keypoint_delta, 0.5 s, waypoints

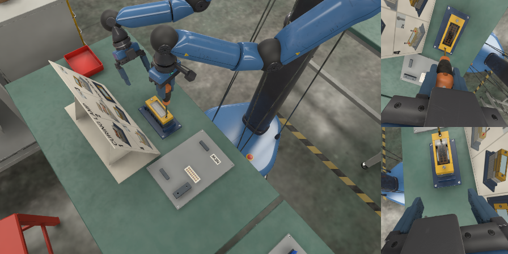R -163 872 704, 37 82 -44, -76 0 -65, 92. L -44 751 548, -1 100 -1, 64 1 77, 31. Base. Camera 1824, 5 88 48, 100 -5 0

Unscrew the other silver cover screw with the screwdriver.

R500500500 L500502500478500478520501522 B500500500
